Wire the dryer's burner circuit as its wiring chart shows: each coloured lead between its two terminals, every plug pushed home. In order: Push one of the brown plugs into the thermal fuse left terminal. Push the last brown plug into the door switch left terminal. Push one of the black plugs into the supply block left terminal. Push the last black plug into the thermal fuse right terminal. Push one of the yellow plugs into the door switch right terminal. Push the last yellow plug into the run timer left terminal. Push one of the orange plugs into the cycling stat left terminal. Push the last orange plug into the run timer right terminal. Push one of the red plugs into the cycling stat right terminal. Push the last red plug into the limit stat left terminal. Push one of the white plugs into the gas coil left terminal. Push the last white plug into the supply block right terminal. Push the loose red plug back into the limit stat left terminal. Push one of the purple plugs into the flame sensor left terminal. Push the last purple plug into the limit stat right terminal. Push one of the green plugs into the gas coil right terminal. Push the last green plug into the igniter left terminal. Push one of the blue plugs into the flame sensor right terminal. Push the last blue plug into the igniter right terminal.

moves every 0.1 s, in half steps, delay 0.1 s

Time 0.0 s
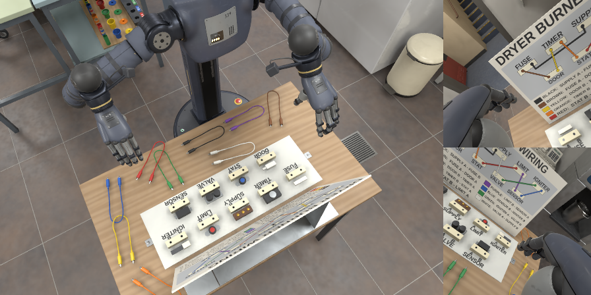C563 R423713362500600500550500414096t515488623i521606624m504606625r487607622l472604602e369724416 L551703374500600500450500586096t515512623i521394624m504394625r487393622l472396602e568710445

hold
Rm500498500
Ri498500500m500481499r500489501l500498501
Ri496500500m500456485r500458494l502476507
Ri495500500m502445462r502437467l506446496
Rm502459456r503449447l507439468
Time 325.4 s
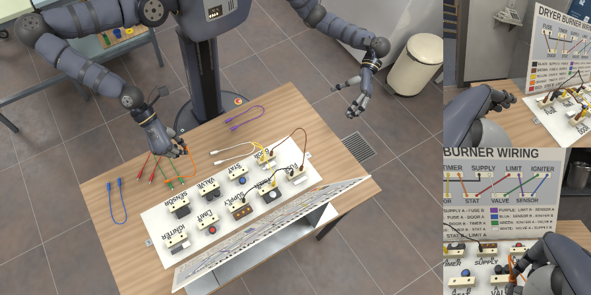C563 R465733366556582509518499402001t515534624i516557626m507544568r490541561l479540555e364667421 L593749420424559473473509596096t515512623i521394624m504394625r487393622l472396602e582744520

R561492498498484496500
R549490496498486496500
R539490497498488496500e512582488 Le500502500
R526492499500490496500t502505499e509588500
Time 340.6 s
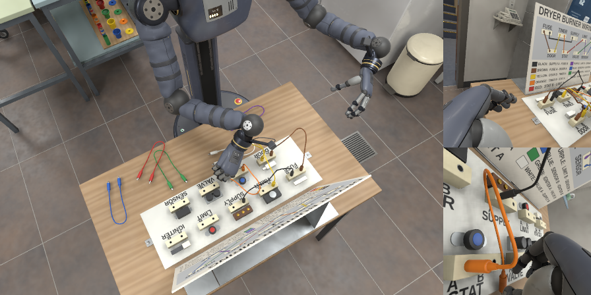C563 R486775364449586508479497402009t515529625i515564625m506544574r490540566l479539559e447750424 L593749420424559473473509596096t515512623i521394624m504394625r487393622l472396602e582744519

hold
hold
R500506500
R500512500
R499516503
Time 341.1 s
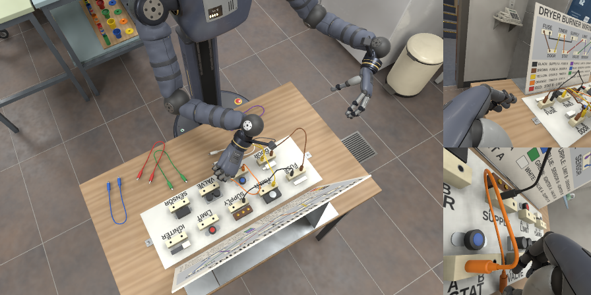C563 R486776364449586508479497402009t515529625i515564625m506544574r490540566l479539559e447750424 L593749420424559473473509596096t515512623i521394624m504394625r487393622l472396602e582744519

R498516505
R498514505
R499510503
hold
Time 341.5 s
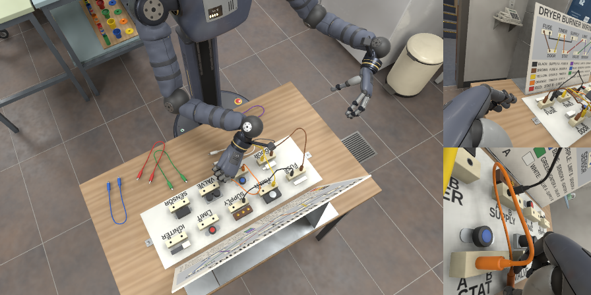C563 R486779365449586508479497402009t515529625i515564625m506544574r490540566l479539559e447751425 L593749420424559473473509596096t515512623i521394624m504394625r487393622l472396602e582744519

R500502500
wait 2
Rt500506499i500497500
Rt500507499
Rt500506500i501496501
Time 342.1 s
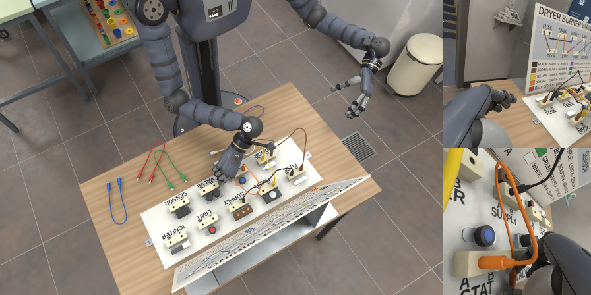C563 R486779365449586508479497402004t515533624i515562625m506544574r490540566l479539559e447751425 L593749420424559473473509596096t515512623i521394624m504394625r487393622l472396602e582744519

Rt500504500i501496500
Rt500499500i500499500
Rt500504498i500495498m500500499r500500499l500500499
Rt501508497i501493497m500500497r500500497l500500497
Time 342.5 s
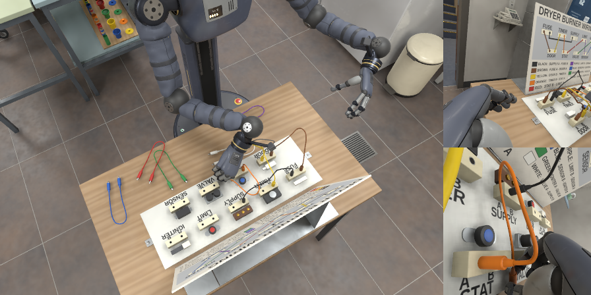C563 R486779365449586508479497402003t515534625i516561626m506544574r490540566l479539559e447751425 L593749420424559473473509596096t515512623i521394624m504394625r487393622l472396602e582744519

Rl501500497
Rt501508498i501493498m500500497r500500497
Rm500500497r500500497l501501498
Rm500500497l500500498
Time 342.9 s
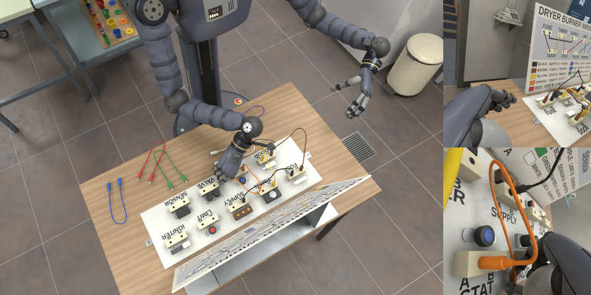C563 R486779365449586508479497402001t515536624i516559625m507544570r490540562l480540556e447751425 L593749420424559473473509596096t515512623i521394624m504394625r487393622l472396602e582744519

R500498500m500500497r500500497l500500498
R498492501i501494498m500500497r500500497l500500498
R498486501
R499484503m500500497r500501498l500501498
R499482503
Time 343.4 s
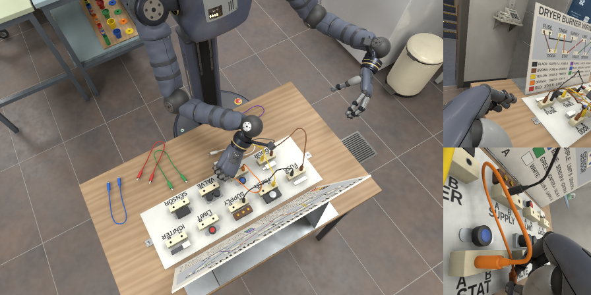C563 R486777365449586508479497402001t515536624i516559625m507544566r491540558l479540553e447751425 L593749420424559473473509596096t515512623i521394624m504394625r487393622l472396602e582744519

R499482503m500500497r499501498
R500484500
R500490500m500501498r499501499l500501499
hold
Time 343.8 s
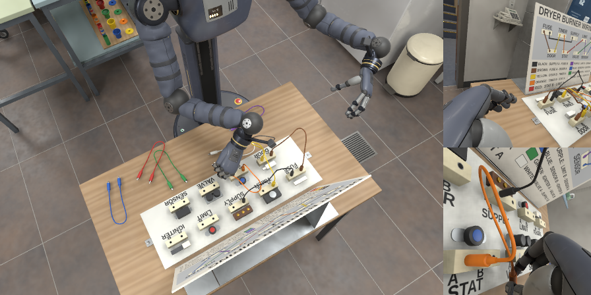C563 R486774365449586508479497402001t515536624i516559625m507544563r490541557l479540552e447750424 L593749420424559473473509596096t515512623i521394624m504394625r487393622l472396602e582744519

hold
Rt502508498r500502499
hold
R498492501497500495500
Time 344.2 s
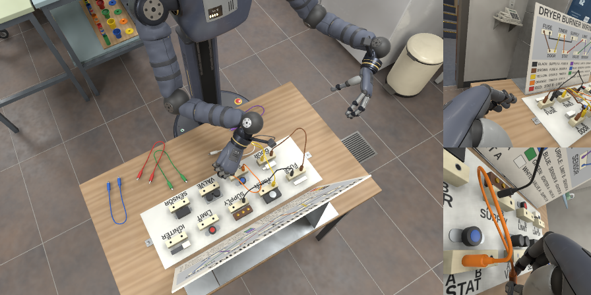C563 R486774365449586508479497402001t515536624i516559625m507545563r490543556l478541551e447750424 L593749420424559473473509596096t515512623i521394624m504394625r487393622l472396602e582744519

R497484499494500487500
R496474497490500478500
R496466495487498473500
R496464495486498471500
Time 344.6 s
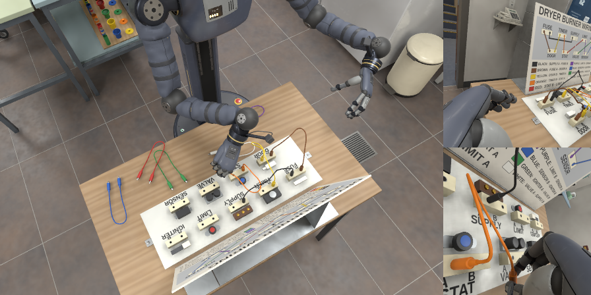C563 R486768364464593500479492402001t516536624i516559625m507545562r490543556l478541551e443752426 L593749420424559473473509596096t515512623i521394624m504394625r487393622l472396602e582744519

R496466497487500473500
R501468497486500471500
R506470495486498471500
R512476492484500472500
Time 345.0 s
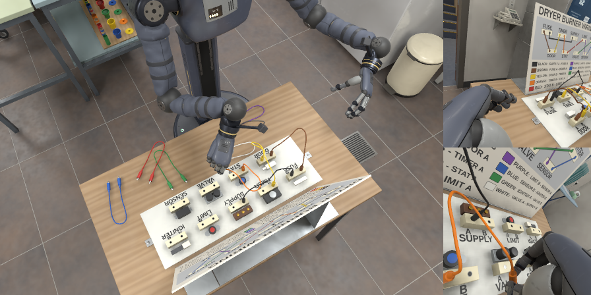C563 R487762363482598492478488403001t516536624i516559625m507545562r490543556l478541551e439754429 L593749420424559473473509596096t515512623i521394624m504394625r487393622l472396602e582744519

R516484488484500472500
R523488487486498471500
R524488486486498471500e482502504
R523488487486500471500e473498495
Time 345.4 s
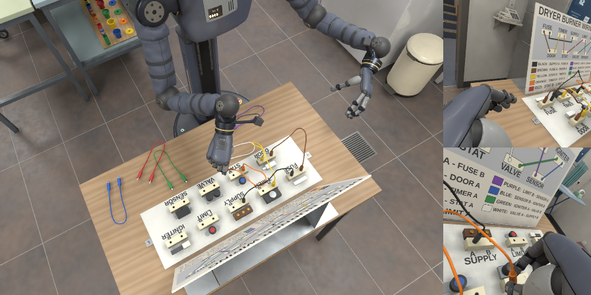C563 R492759360503598481475482405001t516536624i516559625m507545562r490543556l478541551e437755432 L594749420424559473473509596096t515512623i521394624m504394625r487393622l472396602e582744519

R522490490486500471500
R522490490486498471500
R522490490486498471500
R527494487486500471500
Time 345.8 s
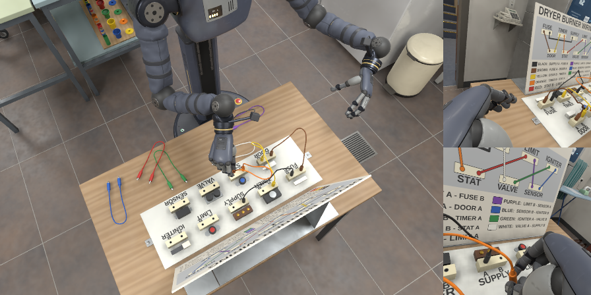C563 R498756357526592470471478407001t516536624i516559625m507545562r490543556l478541551e434756434 L593749420424559473473509596096t515512623i521394624m504394625r487393622l472396602e582744519

R533500486487500473500e493506514
R540508487485498474500e488502503
R546514489485498474500e486500498
R546516489487500473500
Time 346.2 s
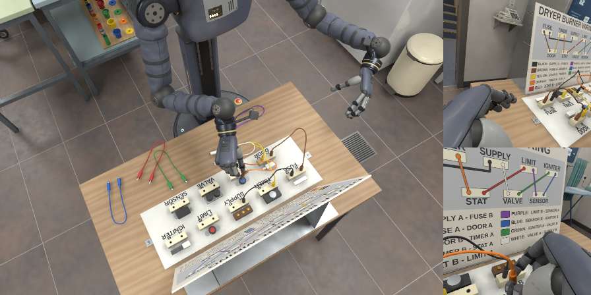C563 R507757354541583463468475409001t516536624i516559625m507545562r490543556l478541551e432756435 L593749420424559473473509596096t515512623i521394624m504394625r487393622l472396602e582744519

R545512487488500475500e499498498
R542520486491498480500e498494486
R536528483494498487500
R530536484497500493500e514498493
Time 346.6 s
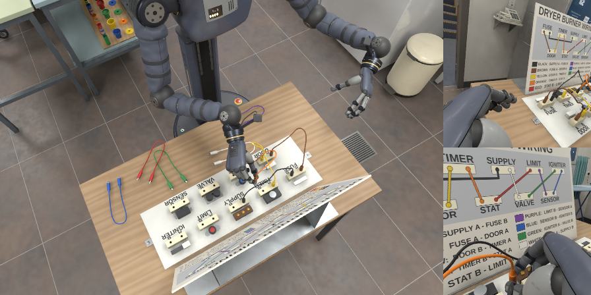C563 R516761351553574458465474410001t516536624i516559625m507545562r490543556l478541551e433756434 L593749420424559473473509596096t515512623i521394624m504394625r487393622l472396602e582744519

R526534485e511494486
R517526490e502492481
R510518493t500507498i501492498
R506512495e501496488
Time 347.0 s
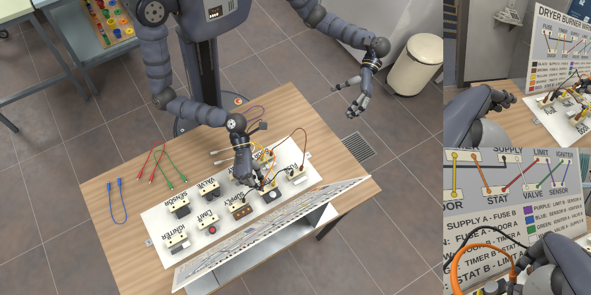C563 R521768348554572457464473411001t515536624i516559625m507545562r490543556l478541551e435755431 L593749420424559473473509596096t515512623i521394624m504394625r487393622l472396602e582744519

R507510497
R505506497
R504504498
hold
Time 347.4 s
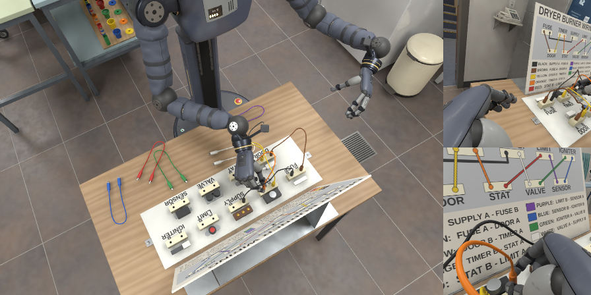C563 R522769347554572457464473410001t515536624i516559625m507545562r490543556l478541551e435754430 L593749420424559473473509596096t515512623i521394624m504394625r487393622l472396602e582744519

hold
hold
R499500503506500499500
R500502504511500499500
R501502502513500500500
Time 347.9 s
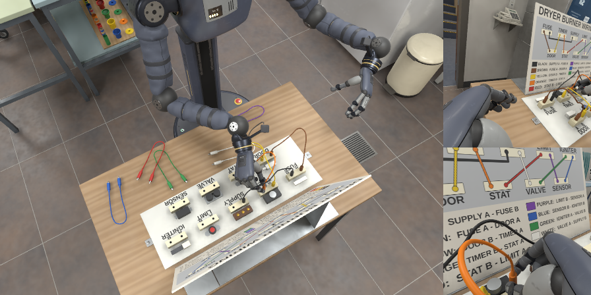C563 R522769348554573459464476410001t515536624i516559625m507545562r490543556l478541551e435754430 L593749420424559473473509596096t515512623i521394624m504394625r487393622l472396602e582744519

R501502502513500500500
R499504503
R499506503
hold
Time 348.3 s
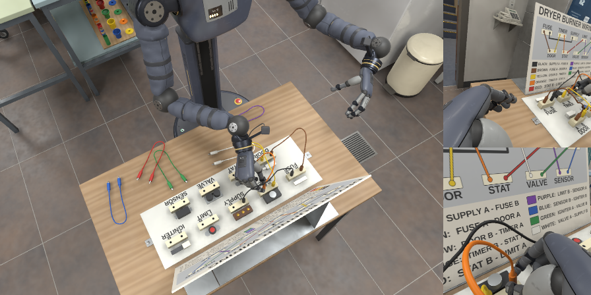C563 R522770348554576464464482408001t515536624i516559625m507545562r490543556l478541551e436754429 L593749420424559473473509596096t515512623i521394624m504394625r487393622l472396602e582744519

R498502501502500499500
hold
R500500500
hold
